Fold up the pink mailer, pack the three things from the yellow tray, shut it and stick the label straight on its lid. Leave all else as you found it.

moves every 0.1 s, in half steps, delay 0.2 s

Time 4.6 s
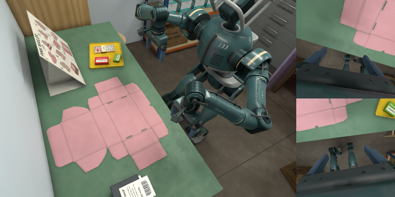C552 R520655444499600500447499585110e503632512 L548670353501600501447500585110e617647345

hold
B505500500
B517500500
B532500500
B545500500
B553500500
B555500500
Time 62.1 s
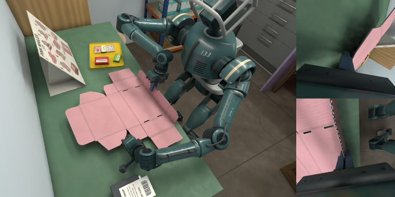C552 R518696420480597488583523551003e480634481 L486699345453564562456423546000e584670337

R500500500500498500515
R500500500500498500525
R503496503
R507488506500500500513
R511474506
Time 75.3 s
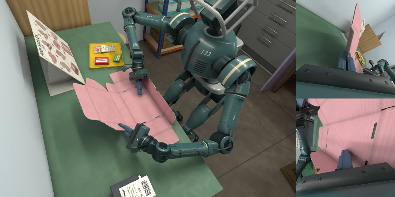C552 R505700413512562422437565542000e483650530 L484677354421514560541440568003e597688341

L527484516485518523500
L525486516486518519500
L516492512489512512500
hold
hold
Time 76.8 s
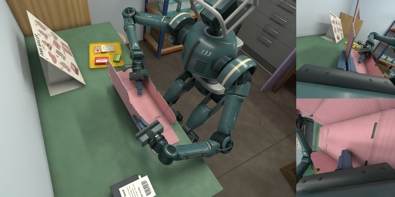C552 R505700413512562422437565542000e483650530 L501669363440504580580492560004e600692343

L527504516478516516500
L525506516478516518500
L523506515478516518500
L523508515478514516500
L523510515476514515500
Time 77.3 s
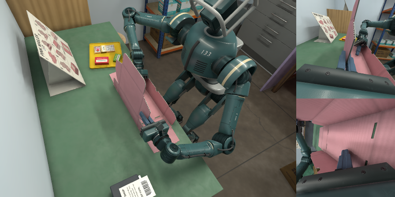C552 R505700413512562422437565542000e483650530 L509670367451510586586519547004e601691342

L524512513476512517500
L524512513476512517500
L522514513474512515500
L520514513474510517500
L522516513477508520500
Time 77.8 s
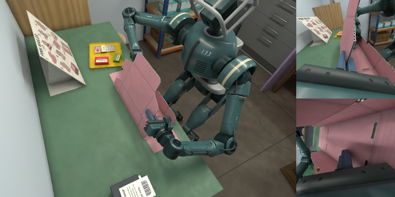C552 R505700413512562422437565542000e483650530 L516673371458521588585542530004e603691341

L522516513482504519500
L513512507487502512500
hold
L500502500
hold
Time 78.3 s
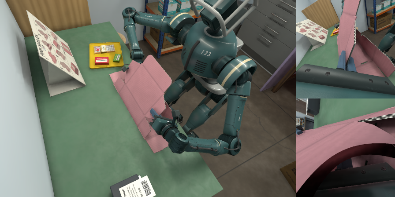C552 R505700413512562422437565542000e483650530 L521677374459531585578560516004e608692341

hold
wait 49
L489494494505504487500
L476486487512508474500
L471484483513510470500
L471488483513510470500
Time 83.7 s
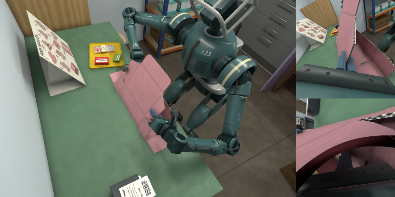C552 R505700413512562422437565542000e483650530 L519676373462532587582554516004e606691341

L471490483515508470500
L471492483514506472500
L473494484516498475500
L475496484520490476500
L475498484520484476500e496496499
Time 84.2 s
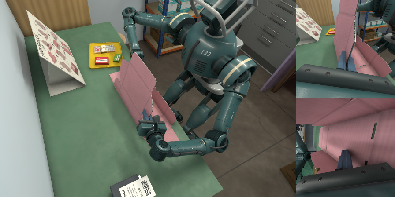C552 R505700413512562422437565542000e483650530 L512672369477527593595528515004e590683341

L475498484518484475500
L475500484515484477500
L474500486515484477504
L474502486516484475500
L475504484516484475509
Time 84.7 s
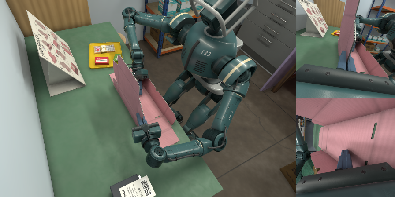C552 R505700413512562422437565542000e483650530 L505670365469518593595502531004e587682341

L475506484514484474500
L472506486512482474511
L472508486512482474500
L477508485511484476500
L486506491505490485500
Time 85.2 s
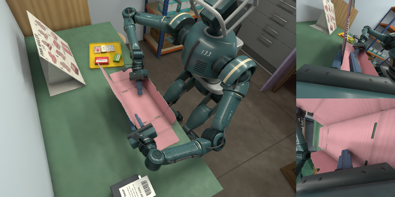C552 R505700413512562422437565542000e483650530 L497671361458514590586474545025e586681342

L495502497501496494500
hold
hold
L511504480497504495500
L521508462494508490500
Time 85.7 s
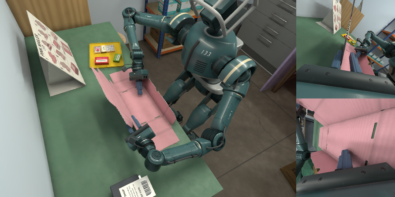C552 R505700413512562422437565542000e483650530 L495672359454515587580464548025e586681341

L522512454492510488500
L519516459491510486495
L513520470487508485500
L505524479483506486490
L495530485480502489500
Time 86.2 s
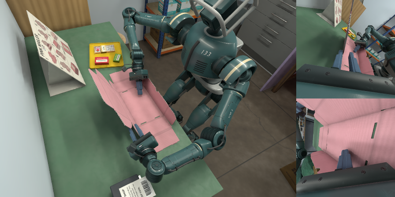C552 R505700413512562422437565542000e483650530 L499675350462525589580459545020e583674339

L493534486477500491489
L494538489475500491500
L495540493476500489500
L500542502478496487500e514500491
L504540509482492488500
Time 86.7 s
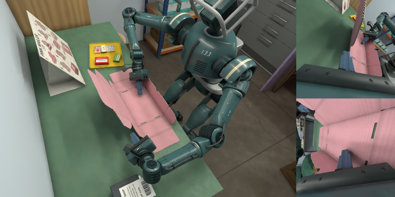C552 R505700413512562422437565542000e483650530 L499684346467546582576461552000e579669339

L513540513484490488500
L515536518488492489500
L510520512493496494500
L503506505498498498500
hold
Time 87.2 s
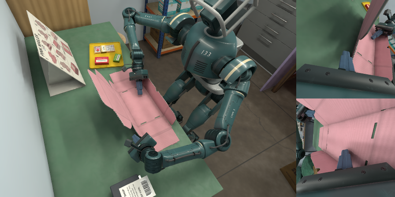C552 R505700413512562422437565542000e483650530 L501694350468562572568463563000e587672336

hold
hold
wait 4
L505502507
L511504515498498498500
L521500515499496496500
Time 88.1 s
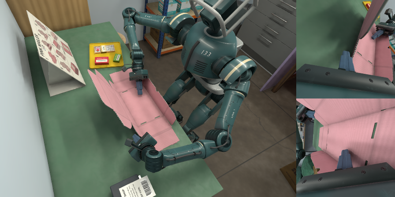C552 R505700413512562422437565542000e483650530 L501694350468562572568462563000e587673336

L528492514499494496500
L531488519499492494500
L531486525500490492500
L530488533498488489500
L525488536498488489500
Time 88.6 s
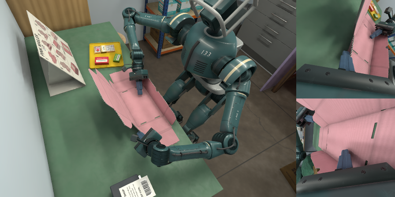C552 R505700413512562422437565542000e483650530 L507693354467564570564461566000e596675334

L516490540498488489500
L507492542498486489500
L496496544500486492500
L487496542500486492500
L477498538498488491500e479492502
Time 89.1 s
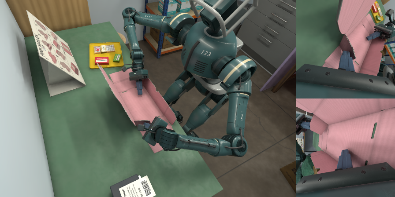C552 R505700413512562422437565542000e483650530 L512689364465569564550457575000e603675332

L470500534498488491500
L465504529498486491500
L462508524498484489500
L458514515498480489500
L461518512498480491500
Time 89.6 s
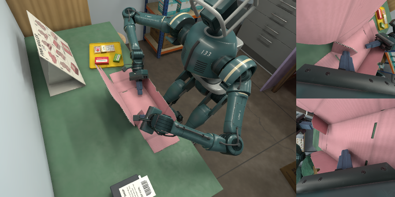C552 R505700413512562422437565542000e483650530 L506689374463573557536455581000e598674333

L474512505499488496500
hold
hold
hold
hold
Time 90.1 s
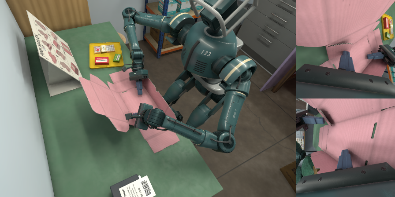C552 R505700413512562422437565542000e483650530 L498692377460576551523454586000e591674335

L523496499503496497500
L548490494504492493500
L560492488506488493500
L563496485506488493500
L564500479508488492500
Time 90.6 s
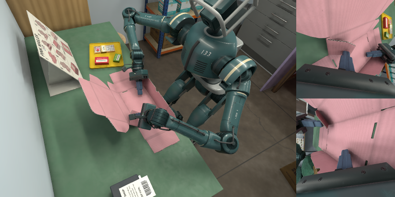C552 R505700413512562422437565542000e483650530 L503691377461576551519452586000e596673334

L568502472508488492500
L569506466506488491500
L571506464506488489500
L572506469508490492500
L577508476508490492500
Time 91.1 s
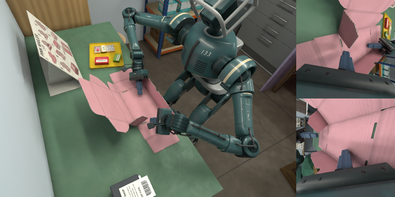C552 R505700413512562422437565542000e483650530 L521691370460576551505446584000e615671330

L580510481506488493500
L582510489506488493500
L575508512506490493500
L563508532503490495500
L542508542501490494500
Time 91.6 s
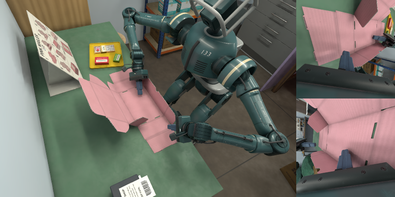C552 R505700413512562422437565542000e483650530 L542693363459576551492441580000e640661331

L517506545501490494500
L490506547501492494500
L472504545501494494500
L478502528e465530490
hold
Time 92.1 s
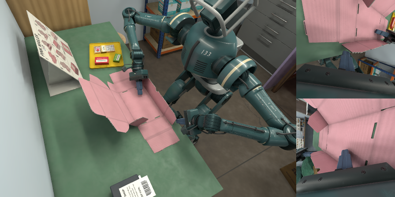C552 R505700413512562422437565542000e483650530 L551694374459577548481441578000e649655332

hold
L500500500
L494500499
L478502489501498496500
L462502477502494492500
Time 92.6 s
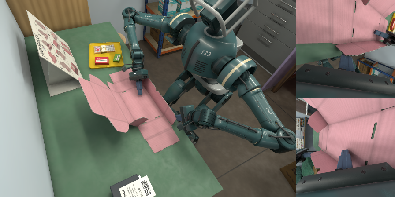C552 R505700413512562422437565542000e483650530 L548695378459578548479441578000e644658331

L456500476504494493500
L455500482504494493500
L455500490502494490500
L453500500503494488500
L455500509503494488500
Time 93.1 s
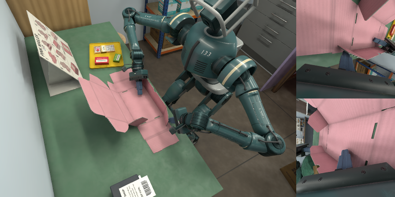C552 R505700413512562422437565542000e483650530 L539695374462579548473440575000e633666330

L459500518503496488500
L464500525503496486500
L467502530501496486500
L473502537501496484500
L480502543502498482500
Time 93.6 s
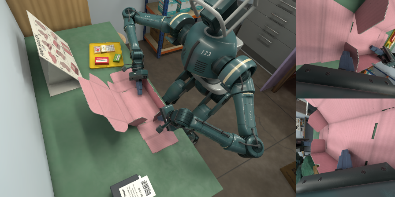C552 R505700413512562422437565542000e483650530 L527695377469582549462442573000e615671330

L488502545501498484500
L498504545501498488500
L509508545501498488500
L514508540500498490500
L511506525
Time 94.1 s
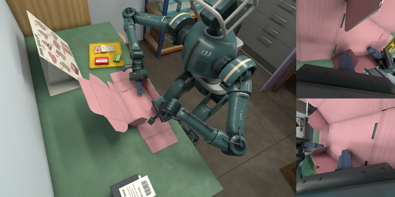C552 R505700413512562422437565542000e483650530 L523695388481585549452448571000e601673332

L505504507500500498500
hold
L500500500
hold
hold
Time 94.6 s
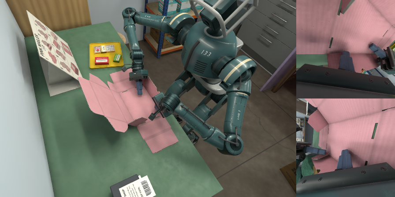C552 R505700413512562422437565542000e483650530 L525697394484586549449451571000e599674333

L490492488495502497500
L481482475489504494500
L478476471488506491500
L479476467486506489514
L478472462485508486509
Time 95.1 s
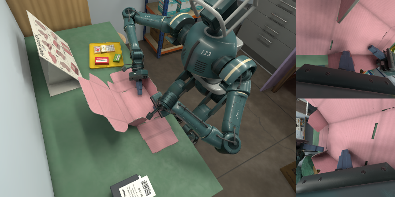C552 R505700413512562422437565542000e483650530 L523694390488589544449456574000e595672333

L478468462485508484514e452454506
L478468462485508482500e454444506
L479472463484508480514e457440509
L483484466484508480500e461444510
L484498470486506481511e464452513
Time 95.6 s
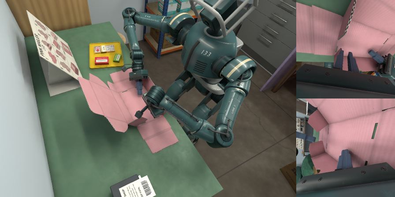C552 R505700413512562422437565542000e483650530 L517686380504595532450474583019e583661335

L486506472488506479500e466460517
L487510477490508479503e467464519
L488520481494506482500e469470518
L485526486495504487500e471478518
L484534490496502489500e476488517
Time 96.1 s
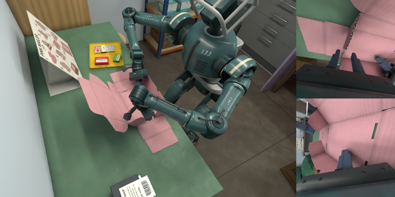C552 R505700413512562422437565542000e483650530 L513687373525595520453494588035e573648339

L487538493500502492500e478492516
L493526496
L496510499500500498503
hold
L500500500500500500497
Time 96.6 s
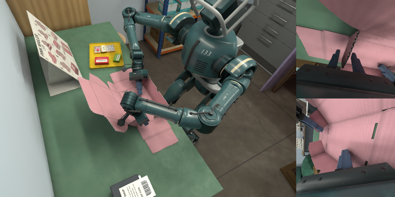C552 R505700413512562422437565542000e483650530 L510695371533593518454499589038e567645343

hold
hold
L498500502500500500480
L498500502500500500466
L497500503
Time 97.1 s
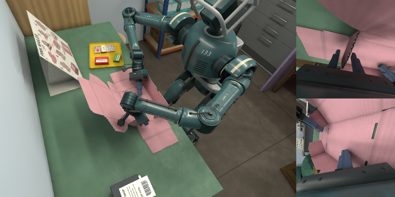C552 R505700413512562422437565542000e483650530 L510695371533593518454499589030e567645343

hold
hold
hold
hold
L500502500500500502500
L502506500494500511500
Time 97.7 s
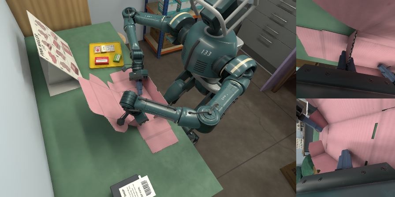C552 R505700413512562422437565542000e483650530 L510695372533593518455499589003e566645344

L504508501489498520500
L506510501489498522500
L506510501489498522500
L504512501487498524500
L504512501487500524500
